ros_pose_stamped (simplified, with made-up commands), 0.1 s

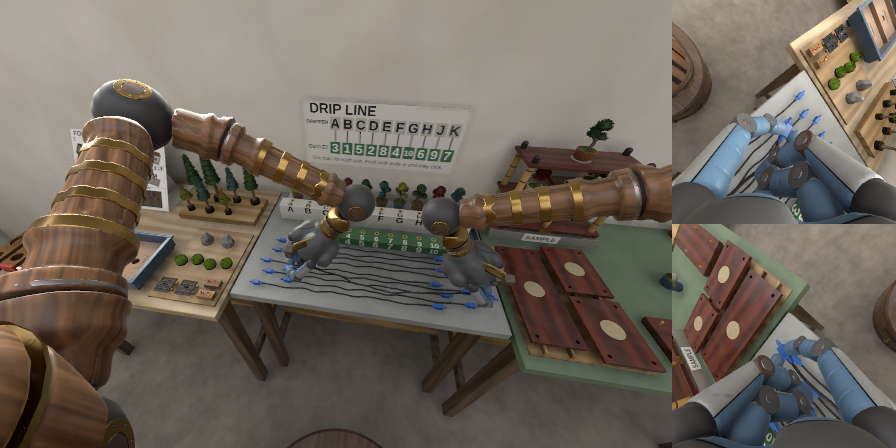R 536 -315 113, -9 -61 -79, 13 78 -62, 0, tips 0 32 124, 14 0 178, 0 -30 67, -14 1 178. L 530 206 127, -9 59 -80, -14 79 60, 0, tips 0 -32 124, 10 0 174, 0 29 67, -18 0 177. Base. Camera 118 13 700, 72 12 -68, 16 -99 0
right_pose: {position: {x: 0.5360, y: -0.3153, z: 0.1126}, orientation: {x: -0.076, y: -0.943, z: 0.324, w: 0.022}}
right_gripper: {position: 0.0000}
right_thumb: {thumb_x: 0.0000, thumb_y: 0.0324, thumb_z: 0.1239}
right_index: {index_x: 0.0142, index_y: 0.0004, index_z: 0.1782}
right_middle: {middle_x: -0.0001, middle_y: -0.0301, middle_z: 0.0666}
right_ring: {ring_x: -0.0140, ring_y: 0.0010, ring_z: 0.1778}
left_pose: {position: {x: 0.5303, y: 0.2056, z: 0.1270}, orientation: {x: 0.080, y: -0.946, z: -0.314, w: 0.022}}
left_gripper: {position: 0.0000}
left_thumb: {thumb_x: 0.0000, thumb_y: -0.0323, thumb_z: 0.1235}
left_index: {index_x: 0.0097, index_y: 0.0001, index_z: 0.1737}
left_middle: {middle_x: -0.0001, middle_y: 0.0289, middle_z: 0.0669}
left_ring: {ring_x: -0.0183, ring_y: -0.0002, ring_z: 0.1774}
base: {forward: 0.0000, left: 0.0000, turn_left: 0.000}

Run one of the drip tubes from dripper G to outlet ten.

right_pose: {position: {x: 0.5680, y: -0.3061, z: 0.1539}, orientation: {x: -0.156, y: -0.947, z: 0.277, w: 0.043}}
right_thumb: {thumb_x: 0.0000, thumb_y: 0.0334, thumb_z: 0.1189}
right_index: {index_x: 0.0058, index_y: 0.0002, index_z: 0.1732}
right_middle: {middle_x: 0.0009, middle_y: 0.0084, middle_z: 0.0262}
right_ring: {ring_x: -0.0062, ring_y: 0.0008, ring_z: 0.1738}
left_pose: {position: {x: 0.5746, y: 0.1966, z: 0.1734}, orientation: {x: 0.118, y: -0.958, z: -0.259, w: 0.031}}
left_gripper: {position: 0.0002}
left_thumb: {thumb_x: 0.0000, thumb_y: -0.0339, thumb_z: 0.1199}
left_index: {index_x: 0.0031, index_y: 0.0000, index_z: 0.1699}
left_middle: {middle_x: 0.0010, middle_y: -0.0082, middle_z: 0.0262}
left_ring: {ring_x: -0.0126, ring_y: -0.0001, ring_z: 0.1746}
base: {forward: 0.0000, left: 0.0001, turn_left: 0.000}
